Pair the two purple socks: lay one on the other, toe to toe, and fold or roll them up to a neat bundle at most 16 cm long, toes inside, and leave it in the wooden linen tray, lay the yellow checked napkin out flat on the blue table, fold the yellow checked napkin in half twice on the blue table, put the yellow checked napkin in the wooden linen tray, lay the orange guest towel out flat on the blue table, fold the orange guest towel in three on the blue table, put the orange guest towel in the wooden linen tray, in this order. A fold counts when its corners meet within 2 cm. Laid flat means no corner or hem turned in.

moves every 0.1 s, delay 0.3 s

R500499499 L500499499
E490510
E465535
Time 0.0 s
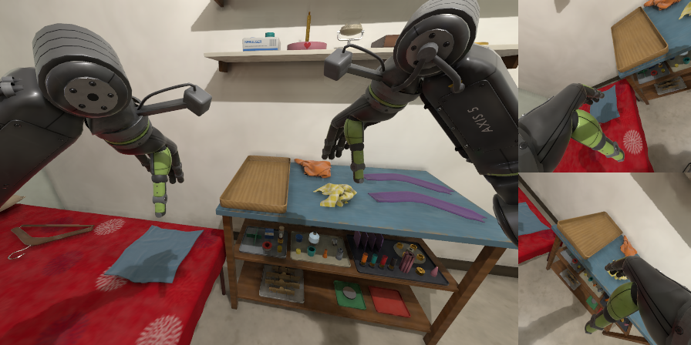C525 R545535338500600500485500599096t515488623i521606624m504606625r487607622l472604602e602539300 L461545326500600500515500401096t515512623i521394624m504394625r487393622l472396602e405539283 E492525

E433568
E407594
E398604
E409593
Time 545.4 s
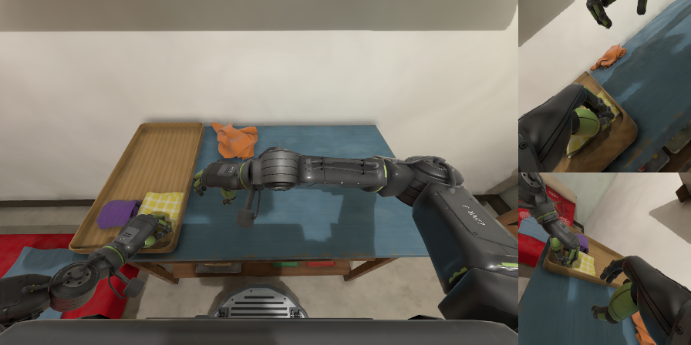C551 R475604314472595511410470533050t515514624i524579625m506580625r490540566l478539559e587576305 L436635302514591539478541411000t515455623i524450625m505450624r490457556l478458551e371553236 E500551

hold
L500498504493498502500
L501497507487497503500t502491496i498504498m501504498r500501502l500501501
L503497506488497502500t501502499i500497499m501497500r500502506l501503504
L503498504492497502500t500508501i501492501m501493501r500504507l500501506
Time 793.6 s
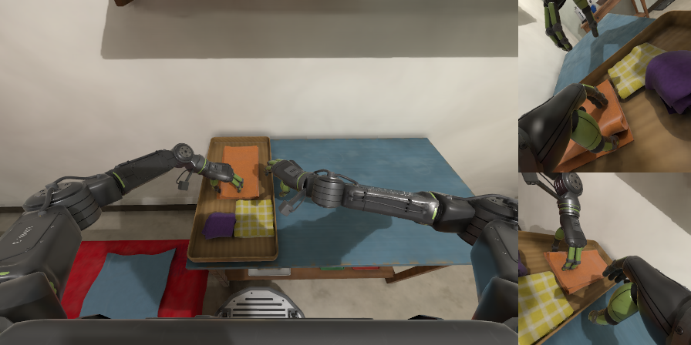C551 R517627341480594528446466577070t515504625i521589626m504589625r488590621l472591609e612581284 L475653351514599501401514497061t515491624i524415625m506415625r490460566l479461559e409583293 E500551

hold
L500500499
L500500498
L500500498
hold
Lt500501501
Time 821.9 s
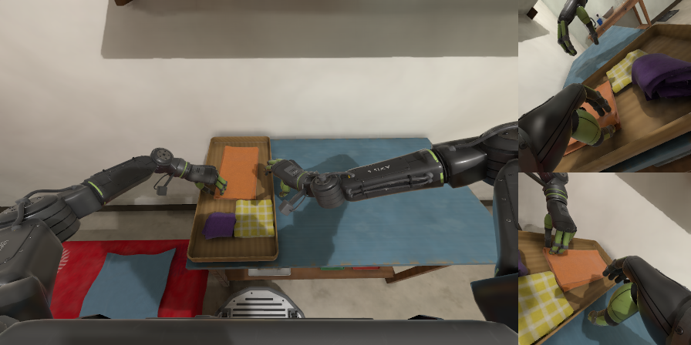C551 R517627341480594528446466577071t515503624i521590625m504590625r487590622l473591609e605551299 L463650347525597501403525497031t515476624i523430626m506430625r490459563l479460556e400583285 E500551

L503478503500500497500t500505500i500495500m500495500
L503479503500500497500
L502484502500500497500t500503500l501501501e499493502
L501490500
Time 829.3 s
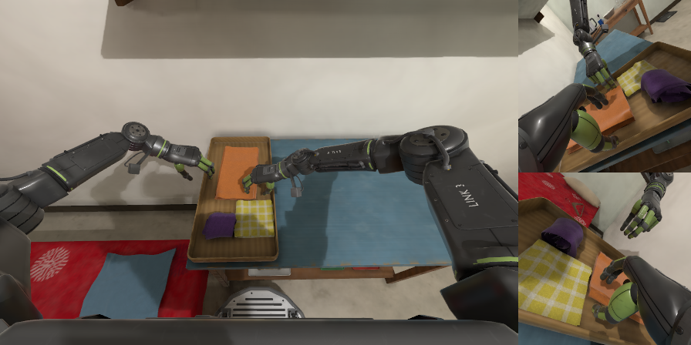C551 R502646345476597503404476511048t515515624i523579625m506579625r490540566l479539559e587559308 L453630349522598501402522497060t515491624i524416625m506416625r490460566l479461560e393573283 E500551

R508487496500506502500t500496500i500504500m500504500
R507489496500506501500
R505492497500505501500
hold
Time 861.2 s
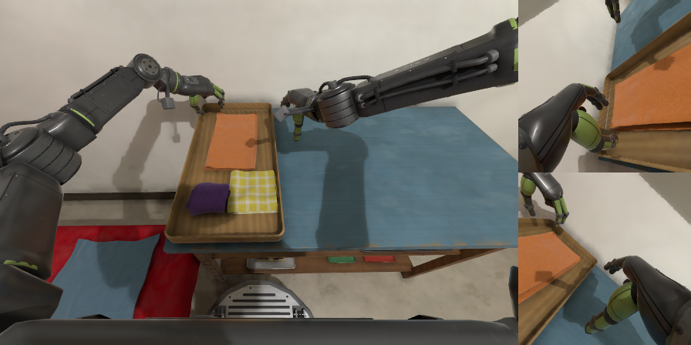C551 R527584366492594533478466591096t515488623i524606624m507606625r490540566l479539559e591505293 L462593395512594532411524461055t514488624i524418625m506418625r490460566l479461560e410558302 E500551

R507495491499497500500 L492486485497499499500t500505500i500496500
R508494490499497500500e514502492 L491484484497500498500t500505500i500496500m500495500
R508494489499497499500 L490485482497500498500t500504500i500496500m500496500
R508494488500496499500e518505490 L489486481497500499500t500505500i500495500m500495500
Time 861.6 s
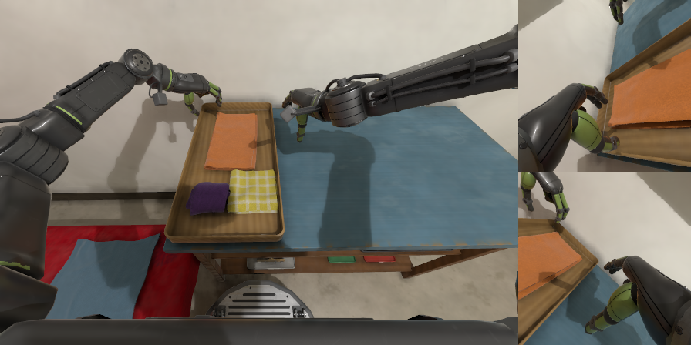C551 R530582363490594532473467590096t515488623i524606624m507606625r490540566l479539559e596505290 L459587389513595528412524459068t515495624i524411625m506412625r490460566l479461560e405554299 E500551

R508494487500496500500e521509490 L489488480497500499500t500504500i500496500m500496500
R510494486499497500500e521509489 L490489478497500498500t500504500i500496500m500496500
R510492486499497500500e519507488 L491490476497499498500t500505500i500496500m500496500
R510493486499497500500e519508487 L490491473498499498500
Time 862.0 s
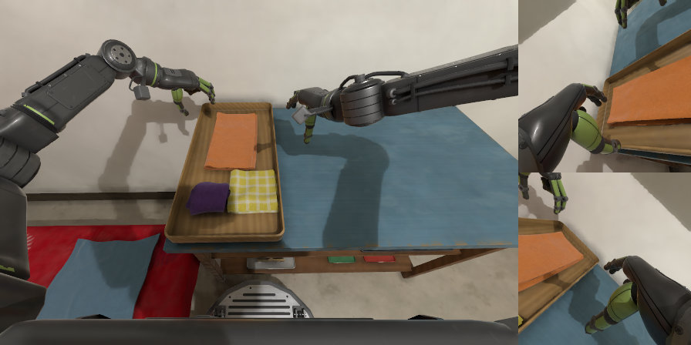C551 R533580358489595531468468589096t515488623i524606624m507606625r490540566l479539559e604507286 L454582381515596524413524458079t515500624i524406625m506406625r490460566l479461560e398552294 E500551

R510493486499496500500e518508487 L489491470498500498500t500504500i500497500m500496500
R509494486499496500500e518509487 L488491467498500498500i500498500
R509493487499497499500e517510487 L488491466498499498500t500503500i500497500m500496500
R509494487499497499500e516511487 L488493466497499498500
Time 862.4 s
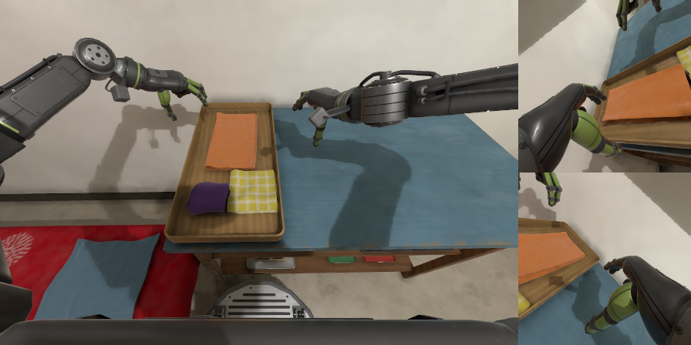C551 R537577353488595529464469588096t515488623i524606624m507606625r490540566l479539559e612510280 L450579371518596521414526456088t515505624i524402625m506402625r490460566l479461560e389551285 E500551

R509494487499497500500e515510486 L489492466t500503500i500497500m500497500
R509494488499497500500 L489492467498500498500
R508494489499496500500e512507488 L489493468497500498500t500502499i500497499m500497500
R507495490499496499500 L490494471497500498500i500498500
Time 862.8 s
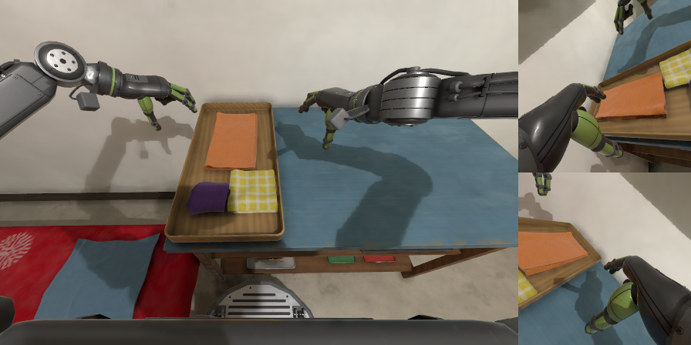C551 R541575347487595527460470586096t515488623i524606624m507606625r490540566l479539559e619515274 L445576356520596519415526455095t515508624i524398625m507398625r490460566l479461560e381550273 E500551

R507496491499497499500e509507490 L492494474498500498500t500503499i500497499m500497500
R505496492499497500500 L493495478498499498500
R504496493500497500500e507507493 L494496482497499499500
R502498496500498500500 L497497490
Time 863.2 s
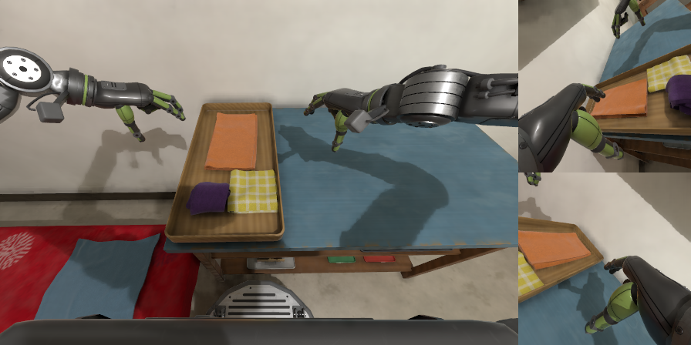C551 R544573343487596525455472585096t515488623i524606624m507606625r490540566l479539559e624517269 L441574344523596516416528453096t515510623i524395624m507395625r490460566l479461560e376550262 E500551

L499498497
R501499500
hold
L501499499
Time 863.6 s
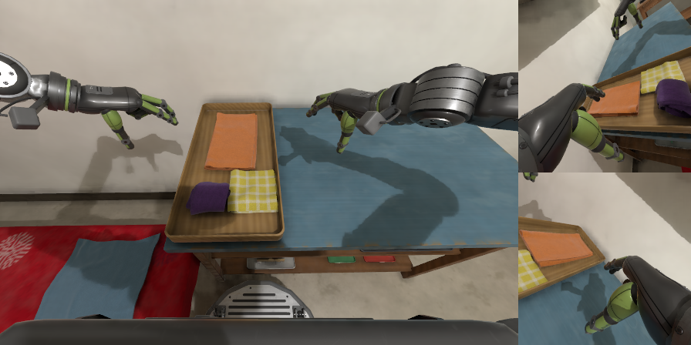C551 R545573342486596524452472583096t515488623i524606624m507606625r490540566l479539559e626519268 L439573339523596514417527452096t515513623i524394624m507394625r490460566l479461560e374549258 E500551

hold
hold
hold
hold
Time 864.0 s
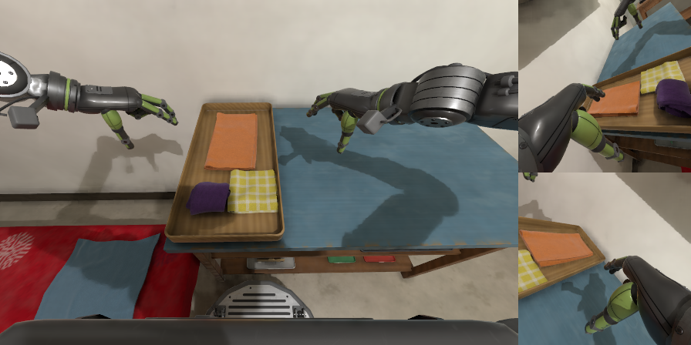C551 R545572342486596524452472583096t515488623i524606624m507606625r490540566l479539559e626519267 L439573339523596514417527452096t515513623i524394624m507394625r490460566l479461560e374549258 E500551

hold
hold
hold
hold
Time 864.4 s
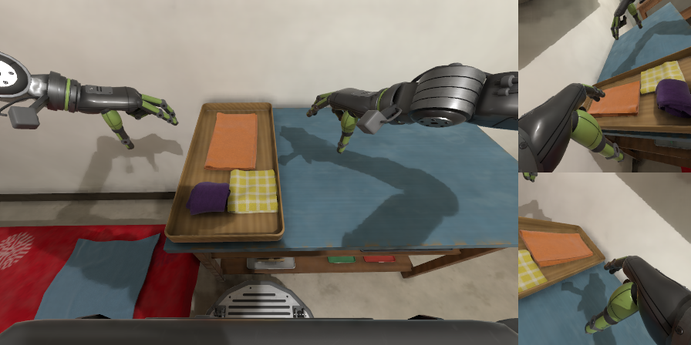C551 R545572342486596524452472583096t515488623i524606624m507606625r490540566l479539559e626519267 L439573339523596514417527452096t515513623i524394624m507394625r490460566l479461560e374549258 E500551

hold
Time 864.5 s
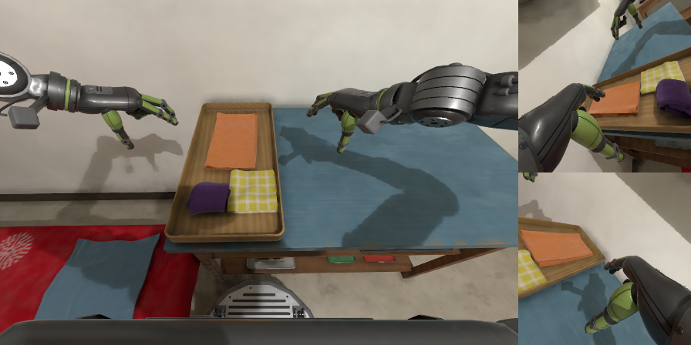C551 R545572342486596524452472583096t515488623i524606624m507606625r490540566l479539559e626519267 L439573339523596514417527452096t515513623i524394624m507394625r490460566l479461560e374549258 E500551

hold
hold
hold
hold
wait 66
done
